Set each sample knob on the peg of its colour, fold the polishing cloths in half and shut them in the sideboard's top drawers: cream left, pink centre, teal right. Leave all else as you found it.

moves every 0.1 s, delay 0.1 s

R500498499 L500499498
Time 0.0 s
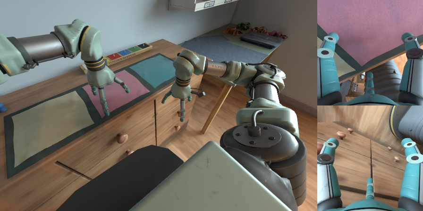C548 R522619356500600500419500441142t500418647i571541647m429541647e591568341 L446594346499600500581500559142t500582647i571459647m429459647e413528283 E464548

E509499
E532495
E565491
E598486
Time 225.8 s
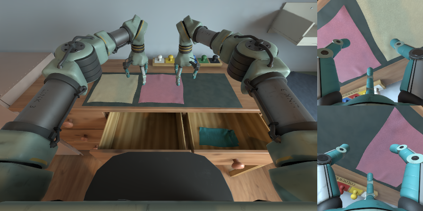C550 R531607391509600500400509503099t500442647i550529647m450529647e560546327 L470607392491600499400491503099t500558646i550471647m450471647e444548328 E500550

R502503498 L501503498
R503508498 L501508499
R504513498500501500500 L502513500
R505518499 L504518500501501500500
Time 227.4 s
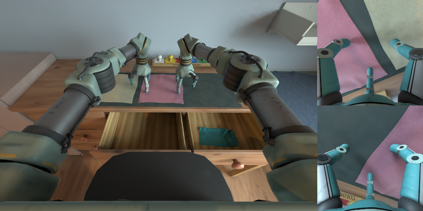C550 R534624392509600500400508505099t500442647i550529647m450529647e561556328 L473624395491600500400491504099t500558646i550471647m450471647e452558328 E500550

hold
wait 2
L498498495
hold
hold
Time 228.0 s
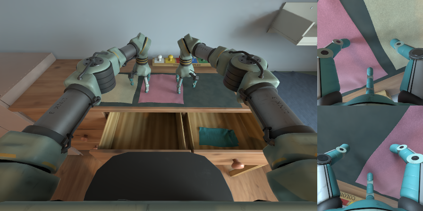C550 R534624392508600500400508505099t500442647i550529647m450529647e561556327 L473624394491600500400491504099t500558646i550471647m450471647e452558328 E500550

hold
hold
R500500498 L499500496
R500503498 L499503496
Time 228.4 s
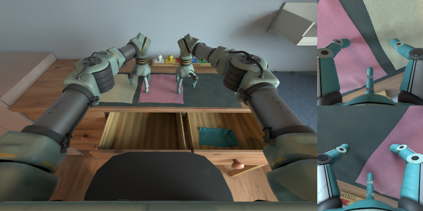C550 R534624392508600500400508505099t500442647i550529647m450529647e561556327 L473624394491600500400491504099t500558646i550471647m450471647e451558328 E500550

R500505497 L499505496
R500506497 L499506496
R500507497 L499506496
R500505498i501501500
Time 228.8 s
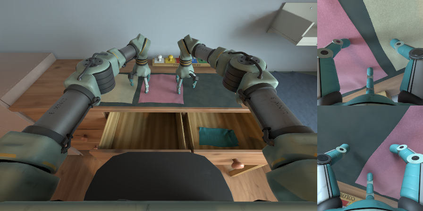C550 R534625392508600500400508505099t500442647i549528646m449529647e561557328 L473625395491600500400491504100t500558646i550471646m450471647e451559328 E500550

R500504498i502501500 L499504496
hold
L498503497
R501503498i503502501m501501500 Lm501499500
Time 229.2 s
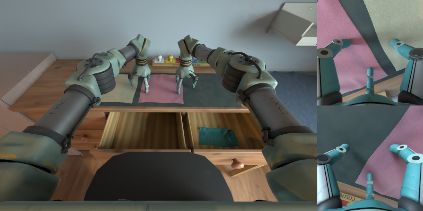C550 R534625392508600500400508505099t500442647i549528646m449528646e560557328 L473625395492600500400492504099t500558646i549472646m449472646e451559328 E500550

R502503498 L497503497i502499500
R503503498 L496503496i502499501
hold
Lm501500501
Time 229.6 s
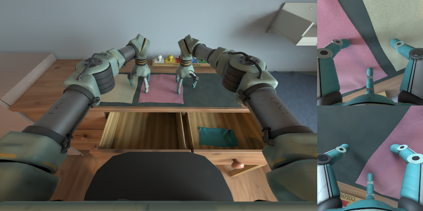C550 R535625392507600500400507505100t500442647i550529646m450530646e560557328 L472625395492600500400492504100t500558646i550470646m449470646e451559328 E500550

hold
L498503497i503501501
Ri503500501 L498503497500501501500
Rm500499501
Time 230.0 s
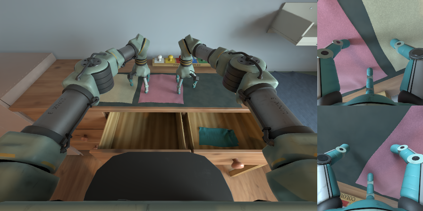C550 R535625392507600500400507505100t500442647i550530646m450530646e561557328 L472625395492600500400492504100t500558646i549470647m449470647e450559328 E500550

Rm500498501 Li503502500m502502500
hold
Rt500503500i500498500m502497500 Lt500498500i500503500m503503500
R501503498t500506500i494495500m507495500 Lt500494500i494505500m507505500
R500503498t500513500i485490499m516490499 L499503496t500487500i485510499m516510499
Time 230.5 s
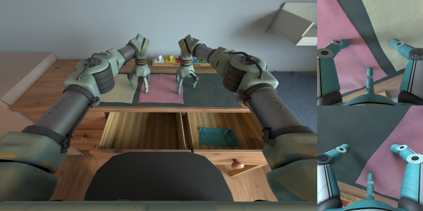C550 R535624392507600500400507505099t500443647i549530647m450530647e561557328 L472625395492600500400492505099t500557646i549470647m450471646e451559328 E500550

Rt500519498i475485496m525485496 L499503496t500481499i476515497m525515497
R500503498t500517498i474485496m525485496 L499503497t500482498i475515496m526514496
R500502499t500495501i502501501m496502501 L500503497t500504501i502500501m496498501
R499501499t500492501i510505502m489506502 Lt500508501i507497502m489494502
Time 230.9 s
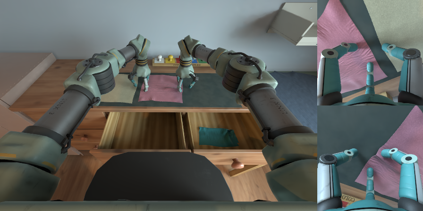C550 R534625392508600500400508505053t500463645i530518644m473516644e560558328 L473625394492600499400492505055t500537645i532480645m473484644e451559328 E500550

R499501499i513507503m488507502 L500501498i510495502m488493502
R497502498t500502500i509504502m494503501 L501502497t500499500i507498502m493496502
Ri509504502 Li507497502
R496503497t500504500i504502502m500500501 L502503496t500496500i502499501m499499501
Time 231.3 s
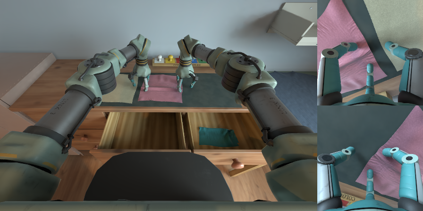C550 R534625393508600500400508505069t500455646i535520646m463521646e560557328 L473625395492600500400492505068t500545647i535480646m465480646e452559328 E500550

R496503497i497499501m504498500 L502503496i498501500m502501500
R496503497t500508498i489494498m512494498 L503503496t500491498i489506498m511505498
R496503497t500515496i480490494m521489494 Lt500485497i480510495m519510495
R497503498t500517496i478490493m522489493 L502503496t500484496i478511493m522510493
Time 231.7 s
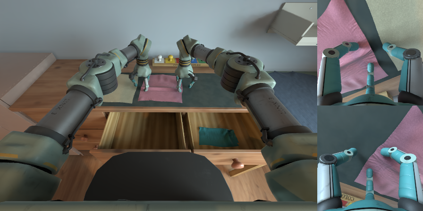C550 R533625392508600500400508505056t500462645i531515645m469517645e559557328 L474625395492600500400492505056t500538646i532483645m469484645e453559328 E500550

R498501499t500518496i477489492m521489492 Lt500482495i477512491m522512491
R498499498t500495504i511507505m489507505 L501499496t500505503i510494505m489493505
R498498497 Li516490507
L500497495
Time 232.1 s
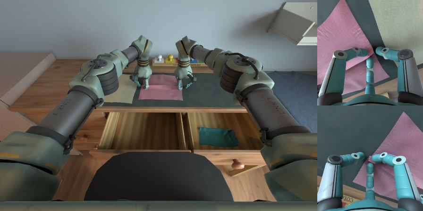C550 R532626392509600500400509505027t500473645i516509642m483510642e558558327 L474626394491600499400491505027t500527644i516491642m484491642e454560327 E500550

Ri514508504m488507504 Li513492504m487492504
Ri512507503m490506503 Li510494503m489494503
Ri511506503m491506503 Li510494503m489494503
Ri511506502m490506502 Li510494503m489494503
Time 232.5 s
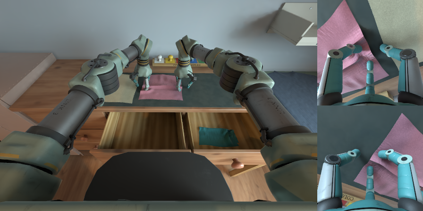C550 R532625393508600500400508505047t500466647i526515645m474515646e558558328 L474625395491600500400491505047t500534647i526485646m474485645e454559328 E500550

Ri511506502m490506502 Li511494502m489494502
Ri511506502m490506502 Li511494502m489494502
Ri510506503m490506502 Li511494502m490494502
Li510494502m490494502
Rt500502499i503502501m498501501 L501503496500500500500t500498499i502498501m498499501
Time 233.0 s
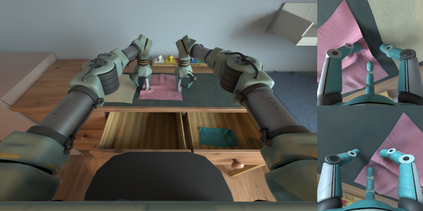C550 R532625393508600500400508505052t500466647i530517646m471517646e558558328 L474625395491600500400491505051t500534647i528484646m471483646e455559328 E500550

R497504498t500507498i495498499m506496499 L501503496501500500500t500493498i494503499m506504499
R497503499t500503500i497499501m504498501 L502503497502500500500t500488497i487507496m514508496
R497503500t500502500i497500500m503499500 L502503498t500483494i478511491m522512491
R497503501t500507498i489496497m511496497 L501502500502500500500t500486495i479510492m520510492
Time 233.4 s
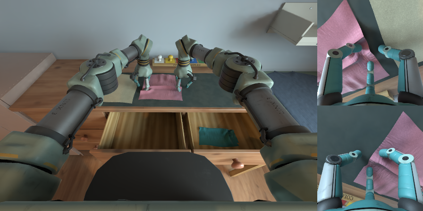C550 R532625393508600500400508505047t500471646i529514646m471515646e557558328 L475625395492600501400492505041t500528645i526487645m475487645e453559328 E500550

R497503502t500515494i479491492m520491492 L502500501503500500500t500507503i507496504m493495504
R497502501t500514495i480492493 L502500501t500510505i513493507m488493507
R497500501t500496502i502503503m497502503 L501501500503500500500t500509505
R497499500t500496503i505503504m496502504 L502503499t500502501i505496504m495497503
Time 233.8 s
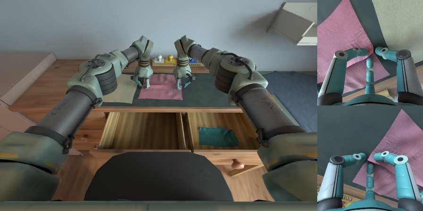C550 R531626394508600500400508505015t500483642i513507640m487508640e554558328 L476626396491600503400491504024t500525645i515492642m484491643e453560328 E500550

R497500501t500493505i509505506m492505506 L503503499502500500500t500494498i496501500m504502499
R497502501t500501500i500500501m499500501 L503503499502500500500t500487495i489504496m511507495
R497503501t500499501i503503503m496502503 L503503500t500482492i481508491m519511490
R497504501t500504499i497500500m502499500 L501502501502500500500t500484493i481508490m519511489
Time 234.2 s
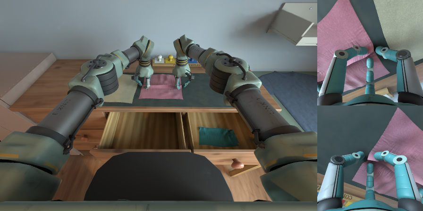C550 R530625396508600500400508505025t500477646i518508644m484509644e549559329 L477626397492599506400491504018t500521644i514495642m486492643e454560328 E500550

Rt500511496i487496495m511494495 L501500500t500493498i491504496m509505496
Rt500517492i478492490m518490490 Lt500502502i497499501m502499501
Rt500496502i502506503m493505503 Lt500505503i501497503m498497503
Ri511509507m487508507 Lt500505503i502496503m497496503
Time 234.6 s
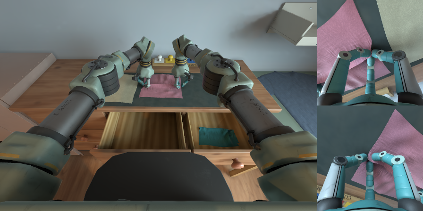C550 R529626396508600500400508505004t500488642i510504641m493504640e544560328 L477627398492599507400491504003t500512641i508498641m492498640e454560328 E500550

Rt500487505i513511507m485510507 Lt500504503i502496503m496496503
Rt500491503i513511506m486509506 Lt500504502i503495503m496496503
Rt500494502i513511506m486508506 Lt500504502i504495503
Rt500500501i514511506m485508505 Li504495503m496497503
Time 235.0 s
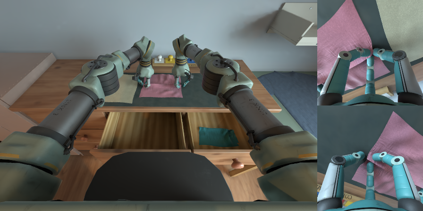C550 R530626397509600500401509505021t500476647i514507644m487509644e544559328 L477626398491599507400491504007t500515644i509497642m491496643e454560328 E500550

Rt500503499i514511506m485508505 Lt500503502i504495504
Ri515511506m485507505 Lm495497503
Ri515511506m485507505 Lt500503502i505495504
Ri516511506 Lm496497503
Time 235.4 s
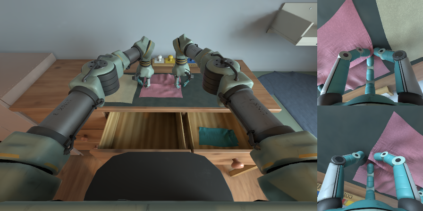C550 R530625397509600501401509505026t500477647i516510645m482511645e544559328 L477626398491599508400491504009t500517645i509497643m490495644e454560328 E500550

Ri516511505m486506505
Ri517511505 Lt500502501
Li504496503
Ri517510504m487506504
Rm487506504
R498506495t500501500i506503502m496501502
R498504495t500507498i493495498m507495497 L500502497i505495503m495497502
R498503495t500514494i483489492m517490491 Lt500502501i507494503m494496502
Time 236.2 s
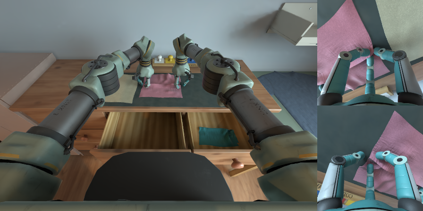C550 R530625397508600501400508505029t500477646i519512646m481511647e544559329 L477626398491599508400491504010t500517646i509497643m490495644e454560328 E500550

R500502495t500520490i474486485m526486484 Li508494503m493495502
Rt500513493i480490488m519490489 L499501496t500501501i504496503m497498502
Rt500512494i484491489m515493491 Lt500498499i499499501m502501500
Ri484491490m514494492 Lt500493497i492503498m509505497
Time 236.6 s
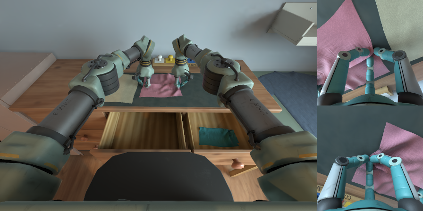C550 R529626396509600500400509505001t500489642i508504641m493502640e545559328 L477626398491599507400491504012t500517646i511496643m488493644e454560328 E500550

R500500495t500511495i485492491m513495493 L500500496t500488494i487506493m514508492
Rt500510495i486492491 L499500496t500502502i507494504m495496503
Rt500508496i488493493m511497495 Lt500506504i510492505m492494505
Rt500505498i491494496m508499497 L499500497t500507504i511491505m490493505
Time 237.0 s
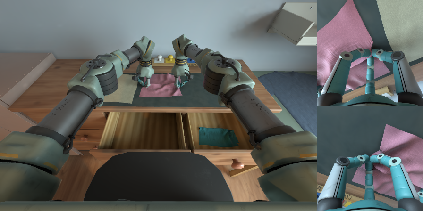C550 R529626396509600500400509505001t500490642i507505642m493501640e545559328 L477626398492599507400491504004t500512644i508497643m491496643e453560328 E500550

R501501496t500503499i494496497m505500499 Li512491505m490494504
Rt500502500i496497499m502502500 L500502496i511492505m490494504
Rt500500501i499499500m500503502 Lt500501500i511492505
Rt500503499i495497498m503501500 L501502496t500497499i505497503m498499502
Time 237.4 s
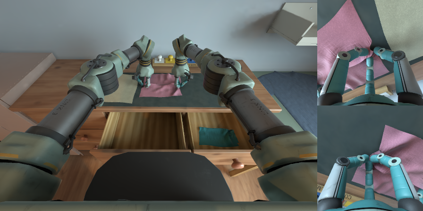C550 R529626396509600500400509505002t500489643i508505643m493501641e545559328 L477625398491599508400491504016t500519647i512493645m487492646e454560328 E500550

Rt500508496i489493493m510497495 L501502496t500489495i494504497m509505495
Rt500507497i490494495m509498496 L501501496t500482491i485510491m518511489
Rt500505498i492495496m507499497 Lt500481490i480511487m522513485
Rt500508496i488493493m511496494 L499499497i482510487m518510487
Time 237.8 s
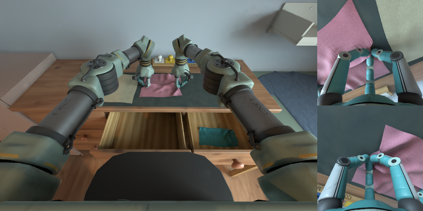C550 R529626396508600500400508505001t500490644i508504643m493501642e545559328 L477626398492599507400491504002t500510643i508496643m492496643e454560328 E500550

Rt500515492i480489487m518492488 Lt500485492i482510487m518510487
Rt500515491i480489486m519492487 L500500497
Rt500515491 Lm519511487
L500501496i481510487
hold
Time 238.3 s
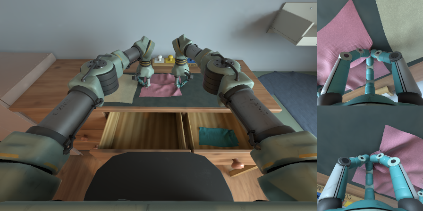C550 R529626396508600500400508505000t500491644i507504643m494501642e545559328 L477626398492599507400491504001t500509644i508496643m493496643e454560328 E500550

Lt500485491
Ri480488485 Lm519511486
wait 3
R501500495
hold
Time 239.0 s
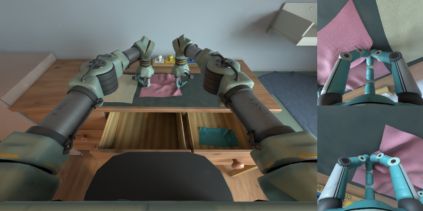C550 R529626396508600500400508505000t500491644i507504643m494501642e545559328 L477626398492599507400491504001t500509644i507496643m493496643e454560328 E500550

R501501496
hold
hold
hold
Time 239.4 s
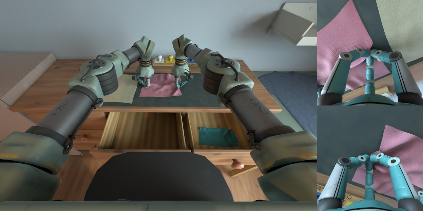C550 R529626396508600500400508505000t500491644i507504643m494501642e545559328 L477626398491599507400491504001t500509644i507496643m493496643e453560328 E500550

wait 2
R501499495 L499500496
R501498495 L499498496
R501496494 L499496496
R501493494 L499493495
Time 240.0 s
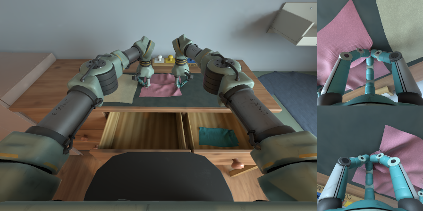C550 R529626396509600500400509505000t500491644i507504643m494501642e545559328 L477626398492599507400491504001t500509644i507496643m493496643e453560328 E500550

R501490493 L499490494
R500488493 L499488494
R500486493 L499487494i481511486
R500486493 L499487494
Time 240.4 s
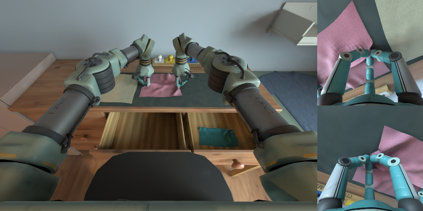C550 R529624395509600500400509505000t500491643i507504643m494500642e549557328 L477624397491599507400491504001t500509644i507496643m493496643e451558328 E500550

R500486493 L499486494
R500486493 L499486494
R501485494 L499485494
R501484494 L500485494
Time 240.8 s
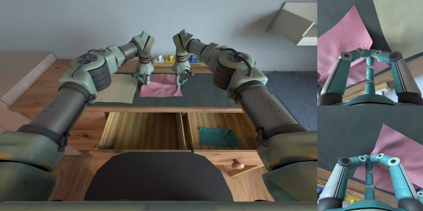C550 R529620394509600500400509505000t500491643i507504643m494500642e552554328 L477620396491599507400491504001t500509644i507496643m493496643e448556328 E500550

R501485494 L500485494
R500487494 L500487495
R501489495 L499488496
R500491496 L499491496
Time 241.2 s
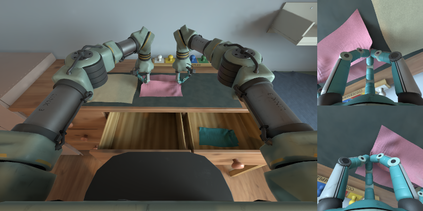C550 R529615393509600500400509505000t500491643i507504643m494500642e555552328 L477616395492599507400491504001t500509644i507496643m493496643e446553328 E500550

hold
R500496497
hold
hold
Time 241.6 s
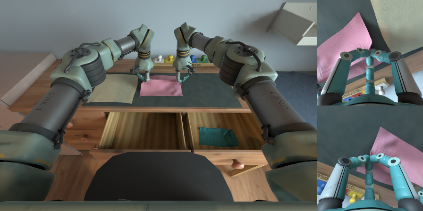C550 R529613393509600500400509505000t500491643i507504643m494500642e555550328 L477614395492599507400491504001t500509644i507496643m493496643e446552328 E500550

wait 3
L500498498
L500498499
hold
hold
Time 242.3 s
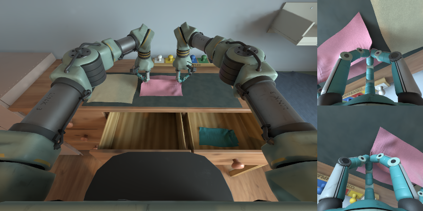C550 R529613393509600500400509505000t500491643i507504643m494500642e555550328 L477614395492599507400491504001t500509644i507496643m493496643e446552328 E500550

hold
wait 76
R500499496 L500499496
R500500495 L500500495499500500500
R500502493 L500502492498500500500
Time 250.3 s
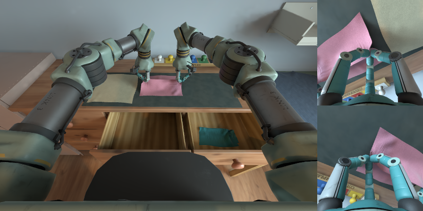C550 R529613393509600500400509505000t500491643i507504643m494500642e555550328 L477614395492599507400491504001t500509644i507496643m493496643e446552328 E500550

R500504491499499500500 L500504490497500500500
R501506489 L500505487496500500500
R501507488 L499506485496500500500
R501508488 L500507484496500500500
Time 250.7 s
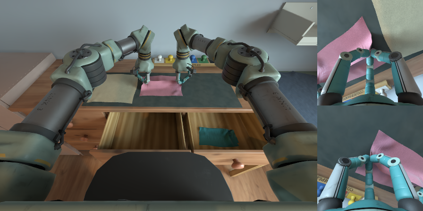C550 R529615391509600499400509504000t500491643i507504643m494500642e558551328 L477615392491600504400491504001t500509644i507496643m493496643e446552328 E500550

R500509488499500500500 L500508485496500500500
R500510489 L500510486496500500500
R500511489 L499511488496499500500
R500512489499500500500 L499512489
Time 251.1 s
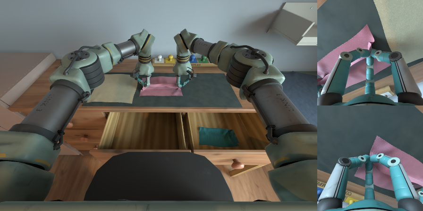C550 R530618388509600498400509504000t500491643i507504643m494500642e562552328 L478619388491600499400491505000t500509644i507496643m493496643e444554328 E500550

R500512490 L499512490498500500500
R500512491499500500500 L500512490
R500510492 L500511492
R500508494 L500508493
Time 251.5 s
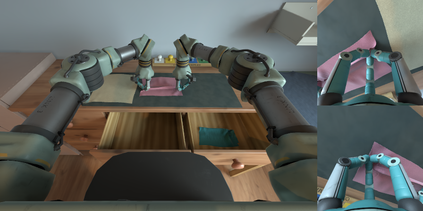C550 R529623385509600498400509504000t500491643i507504643m494500642e564555327 L477623385491600497400492505000t500509644i507496643m493496643e442556328 E500550

R500505495 L499505495
hold
hold
hold
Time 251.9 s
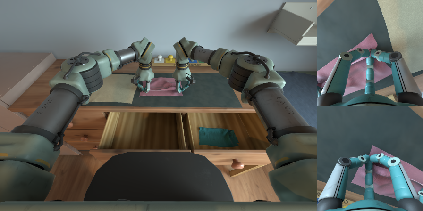C550 R529625384509600497400509504000t500491643i507504643m494500642e565556327 L477625385491600497400492505000t500509644i507496643m493496643e441558328 E500550

R500499498
hold
hold
hold
L500499498
R499499499
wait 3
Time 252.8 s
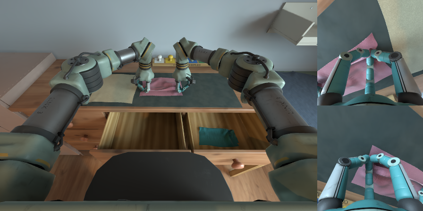C550 R529625384509600497400509504000t500491643i507504643m494500642e565556327 L477625385491600497400492505000t500509644i507496643m493496643e441558328 E500550

R500497499 L499497499
R500494499 L499494499
R500488501 L499488501
R500483503 L499482502
R501477504 L499477503
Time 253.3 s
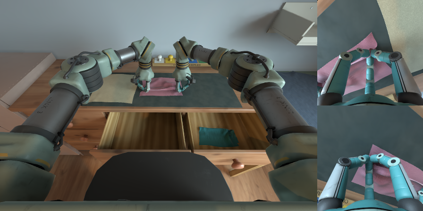C550 R529624385509600497400509504000t500491643i507504643m494500642e564556327 L477624385491600497400492505000t500509644i507496643m493496643e441557328 E500550

R501474504501500500500 L498473504501500499500
R501471503 L498471503
R501471502501500501500 L498470502
R500469501 L499470501501500499500
